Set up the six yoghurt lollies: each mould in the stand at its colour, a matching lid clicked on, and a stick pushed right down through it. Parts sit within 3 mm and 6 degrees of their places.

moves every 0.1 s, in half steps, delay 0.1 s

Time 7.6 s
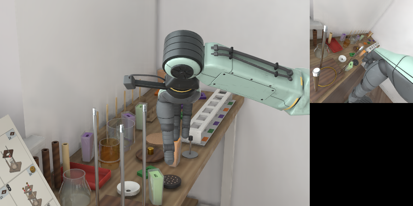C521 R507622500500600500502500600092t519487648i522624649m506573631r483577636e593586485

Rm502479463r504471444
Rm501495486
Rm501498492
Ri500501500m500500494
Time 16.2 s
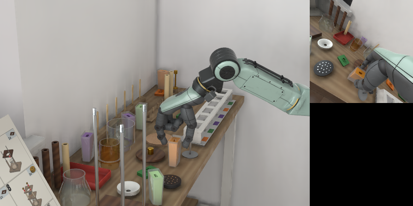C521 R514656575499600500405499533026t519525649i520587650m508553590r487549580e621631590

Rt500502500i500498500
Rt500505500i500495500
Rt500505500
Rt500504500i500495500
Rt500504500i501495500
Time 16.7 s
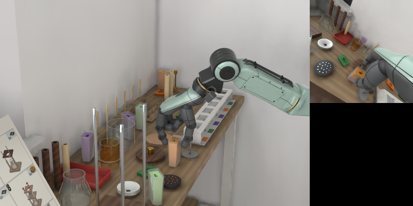C521 R514656575499600500405499533018t520530648i520582650m508553589r487549580e621631590

Ri501495500
Rt500504500i501495500
Rt500504500i500495500
Rt500499500i500498500
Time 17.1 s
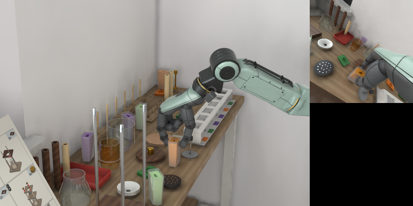C521 R514656575499600500405499533013t520533649i521577650m508553589r487549580e621631590

Rt500504499i500495498m500500499r500500499
Rt500511497i501489496m500500496r500500496
Rt501516496i502486496
Rm500500496r500500496
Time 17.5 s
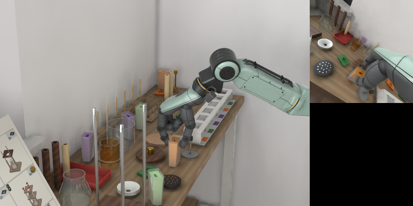C521 R514656575499600500405499533012t519533648i521575649m508553586r487549577e621631590

Rt502515496m500500496r500500497
Rm500500496r500500497
Ri502486496m500500496r500500497
Rm500500496r500501497
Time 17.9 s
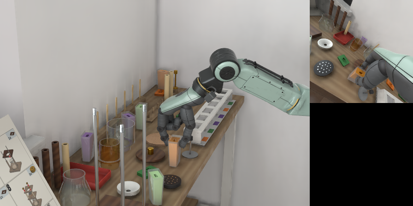C521 R514656575499600500405499533011t519534648i521575650m508553582r487549574e621631590

R500498500
R502488499m500500497r500501497
R502476499m500500497r500501497
R500462500
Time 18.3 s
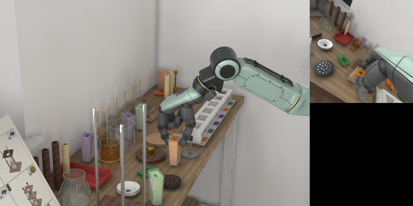C521 R514654575499600500405499533011t519534648i521575650m508553578r487550569e621631590

R498448501m500501498r500501498
R499434502
R502428506
R511434524
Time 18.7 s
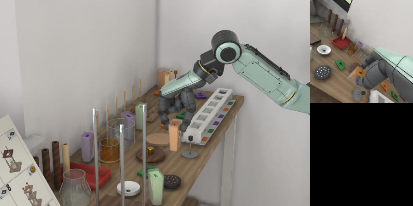C521 R514642575499600500405499533011t519534648i521575650m508554576r487551568e617630588

R519448544
R526470561
R531490570499502498500
R532500574
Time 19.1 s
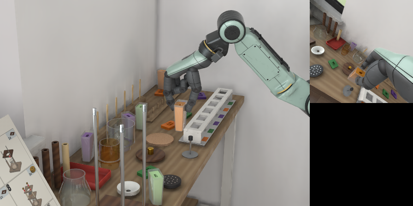C521 R518633586499600500405499533012t519534648i521575650m508554576r487551567e614630590

R533500572502502499500
R533500572502502499500
R533502572
R531504572502502499500
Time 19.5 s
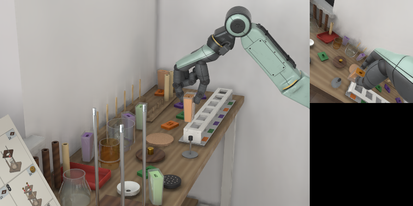C521 R526633602499600500406499534011t519534648i521575650m508554576r487551567e621631593

R528508569
R521524550500502500500
R513536530
R506532513
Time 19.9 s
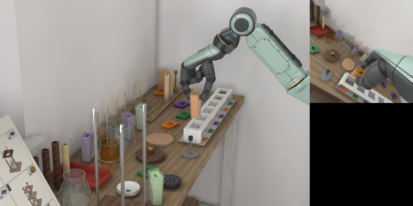C521 R531637615499600499406500535011t519534648i521575650m508554576r487551567e627631594

R503524503
R500512500
hold
hold
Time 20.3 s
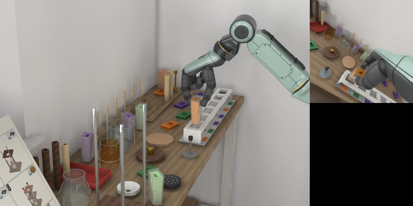C521 R531641616499600500406499535011t519534648i521575650m508554576r487551567e631632594

hold
R501504498
R501508498502502499500
R500510500
R500510500499502498500
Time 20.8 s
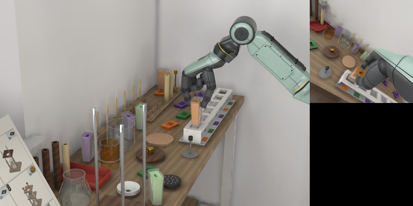C521 R531643616500600501407499536011t519534648i521575650m508554576r487551567e632632593

R502508499
R500508500500502500500
R500510500
R502510499
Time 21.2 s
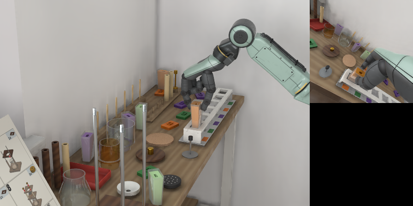C521 R531645616500600501407500537011t519534648i521575650m508554576r487551567e633632593

R502510499
R500510500
R500510500
R500510500
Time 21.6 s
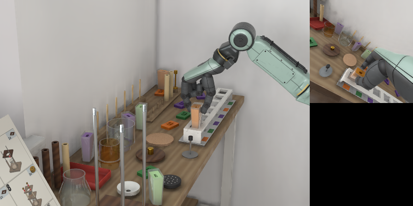C521 R532647616500600501407500537011t519534648i521575650m508554576r487551567e634632593

R502510499
R500510500
R500510500
R500508500
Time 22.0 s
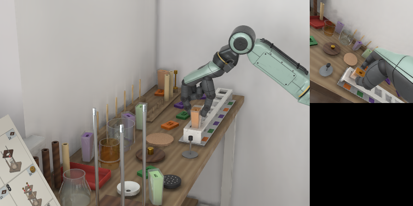C521 R532650616500600501407500537011t519534648i521575650m508554576r487551567e635632593

R500508500
R500510500
R500510500
R502508499
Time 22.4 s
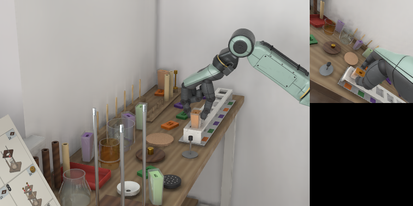C521 R532652616500600501407500537011t519534648i521575650m508554576r487551567e636632592

R502510499
R500510500
R500510500
R500510500
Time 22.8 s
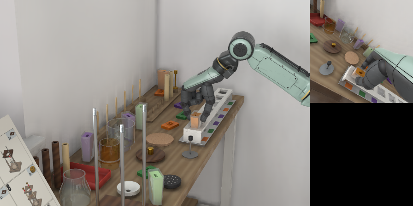C521 R532654616500600501407500537011t519534648i521575650m508554576r487551567e638631592

R500506500
R500498500
hold
R500500500
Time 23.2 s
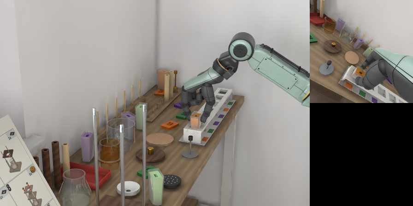C521 R531654616500600501407500537011t519534648i521575650m508554576r487551567e638632592

hold
hold
hold
Rt501507499i501493498
Rt501500500i500499500
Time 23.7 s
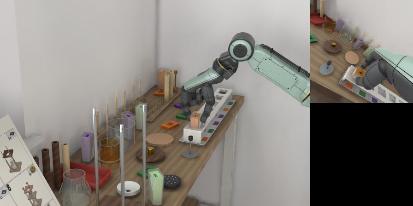C521 R532654616500600501407500537012t519534648i521575650m508554576r487551567e638631592

Rt500499500i500501500
hold
Rt500500499i500501500
Rt500499500i500501500
Rt500495500i499505500m500500501r500500501
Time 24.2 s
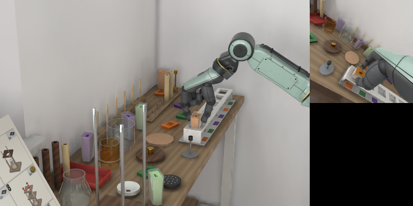C521 R532654616500600501407500537015t519532648i521578650m508554576r487551567e638631592

Rt500493500i499508499m500501504r500498506
Rt500495500m500500506r500497508
Rt500499500i499503500m500499505r500498508
R500496500m500498509r500499506
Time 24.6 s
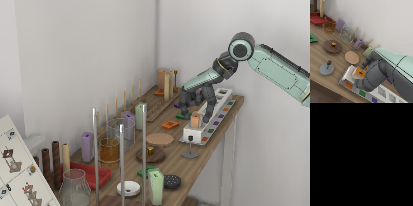C521 R532654616500600501407500537025t519526648i520585649m508554581r487548575e638631592

R500486500m500497506r500500504
R500472500m500499505
R500458500m500500503
R499446504r500500501
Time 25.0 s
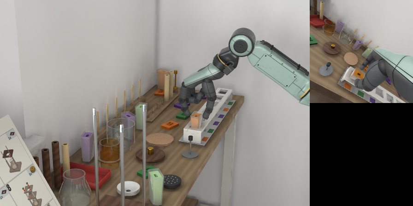C521 R532650616500600501407500537022t519527648i520585650m508551587r487548579e636632592

R498436513m500501502
R496444524498506501500
R497464534497516503500
R497482549498526507500
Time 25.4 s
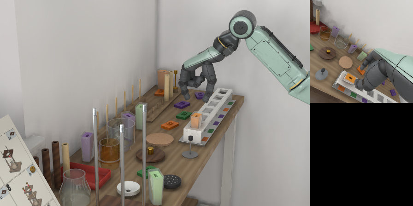C521 R531637621499600499409499542023t519527648i520585650m508552590r487548580e627631595

R495490564498530507500
R496494574496532507500
R495496576496532509500
R493496577498532509500
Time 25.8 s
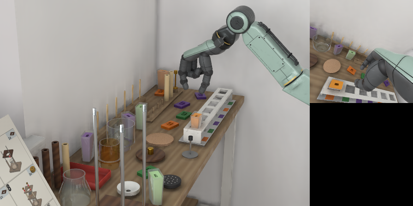C521 R530635634493600497421496561023t519527648i520585650m508552590r487548580e625631596

R494494574498532509500
R494494574498532509500
R494496574498532509500
R492494575498534509500
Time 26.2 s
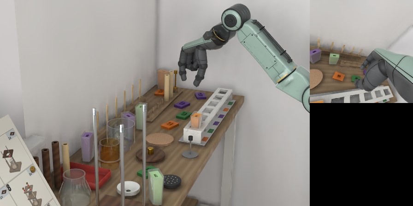C521 R528634653484599497441493580023t519527648i520585650m508552590r487548580e619630601

R493494577498534507500
R493494577498532509500
R492494575498532509500
R492494573498532509500
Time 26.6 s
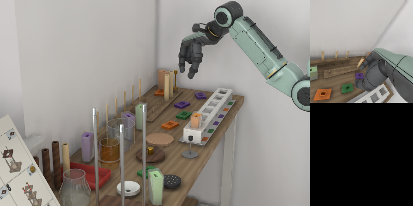C521 R526633671478597499463493593023t519527648i520585650m508552590r487548580e613629607

R492494575498532509500
R492494573496532509500
R494494573496534509500
R494496574498532507500
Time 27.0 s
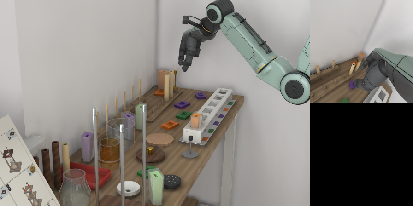C521 R524631688471596502488495599023t519527648i520585650m508552590r487548580e606626614

R494494574498532507500
R494494574498532509500
R494496573498532509500
R492496567498532509500
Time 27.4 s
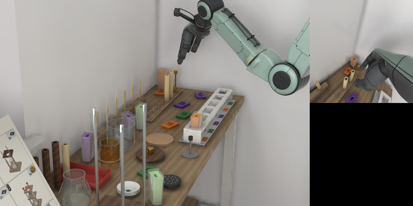C521 R522630703467594506510497599023t519527648i520585650m508552590r487548580e601622620

R490498559498530507500
R485504556500526506500
R477510559502522506500
R472514562504520505500
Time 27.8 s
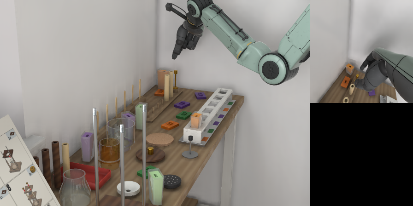C521 R518631718463592513533500594023t519527648i520585650m508552590r487548580e592615629

R469516565504520505500
R468522561504522505500
R470530554504520505500
R476538540504514505500
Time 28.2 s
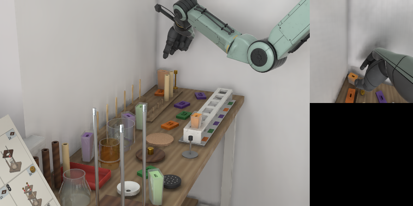C521 R511636733462591520547500588023t519527648i520585650m508552590r487548580e584607637

R487544527
R494540514
R495530506
R496516501
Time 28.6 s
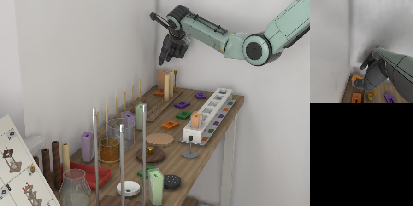C521 R509644737462590522550500587023t519527648i520585650m508552590r487548580e583605639

R500506500
hold
hold
hold
R498508501500502500500
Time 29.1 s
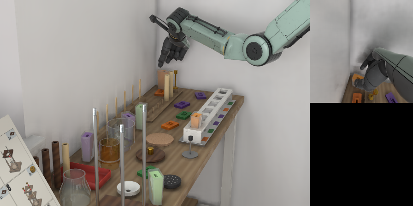C521 R509645737462590522550500587023t519527648i520585650m508552590r487548580e583605639

R498516501
R501520502
R501522502499502498500
R501522502
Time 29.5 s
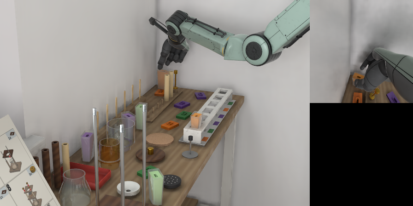C521 R509649737462590522550500586023t519527648i520585650m508552590r487548580e582605639

R500520500
R500522500
R500522500
R500520500
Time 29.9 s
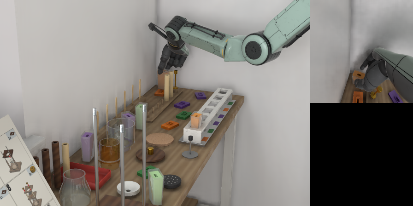C521 R509654737463590522551499586023t519527648i520585650m508552590r487548580e582605639

R500516500
R500508500
hold
hold
